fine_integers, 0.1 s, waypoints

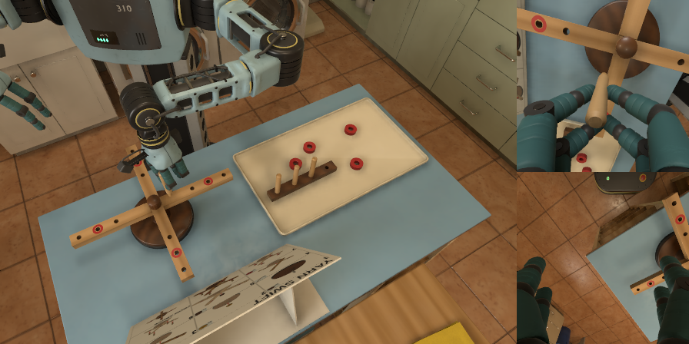R 411 -157 1106, 0 0 -100, 0 100 0, 112, tips 19 -66 131, 19 66 131, -19 66 131, -19 -66 131. L 473 180 995, 4 5 -100, -70 -71 -6, 7, tips 19 10 130, 19 -14 131, -19 -4 130, -19 6 130. Base. Camera 903 401 1689, -55 -3 -83, -6 100 1
41114,-15734,110609,0,-31399,32,11170,1859,-6585,13115,1857,6570,13121,-1857,6570,13121,-1857,-6570,13121,47265,17962,99513,-28540,11680,-230,704,1852,970,13013,1857,-1354,13078,-1857,-400,12987,-1857,569,12988,0,0,0

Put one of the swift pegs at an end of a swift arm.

41068,-15738,110637,1,-31406,6,11170,1859,-6583,13117,1857,6567,13123,-1857,6567,13122,-1857,-6567,13123,51558,8740,99647,-29068,11906,-30,0,1852,-990,11958,1857,2032,10981,-1857,2532,10794,-1857,-2345,10884,-22,-3,6
